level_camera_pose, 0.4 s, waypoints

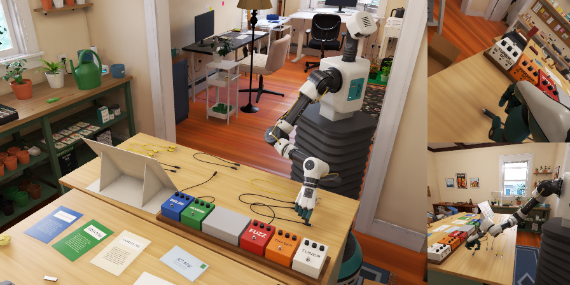R 394 1017 1193, 0 100 0, -39 0 -92, 11, tips 18 29 107, 18 65 108, 7 43 74, -10 40 66, -22 39 59. Base. Camera 1051, 0 48 88, 100 0 0
R598754548500600500461500408011t500500500i500500500m500500500r500500500l500500500 B500500500

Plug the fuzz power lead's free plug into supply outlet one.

R598764548500600500461500408010
